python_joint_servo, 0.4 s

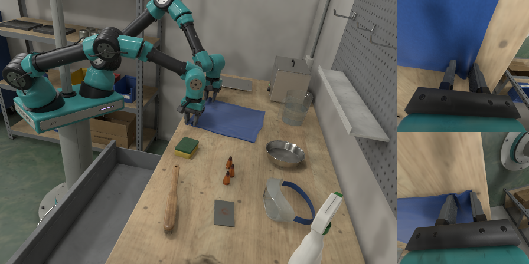R joints -39 73 52 -16 69 112, 683 234 916, 0 0 -100, -91 -42 0, 30. L joints 17 30 104 -29 43 -61, 564 487 915, 1 0 -100, -90 -43 -1, 29. Camera 1483 -631 1559, -56 65 -51, 71 70 10
right.servo_j([-0.678, 1.274, 0.902, -0.284, 1.205, 1.947])
right.gripper.move(0.030)
left.servo_j([0.292, 0.516, 1.820, -0.499, 0.755, -1.063])
left.gripper.move(0.029)

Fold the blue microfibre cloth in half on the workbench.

right.servo_j([-0.675, 1.284, 0.888, -0.281, 1.211, 1.942])
right.gripper.move(0.022)
left.servo_j([0.294, 0.523, 1.816, -0.499, 0.755, -1.063])
left.gripper.move(0.018)
